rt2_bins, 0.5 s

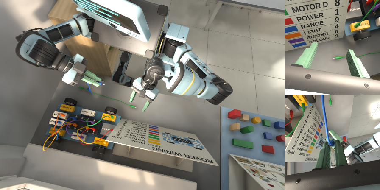R 487 -7 994, -10 72 -68, -99 -14 0, 12. L 486 180 891, 49 -16 -86, -31 -95 0, 65. Base. Camera 713 252 1565, -38 -9 -92, -34 94 5

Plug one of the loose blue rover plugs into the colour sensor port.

0 130 118 163 128 128 128 255 107 45 112 127 127 109 104 128 128 128
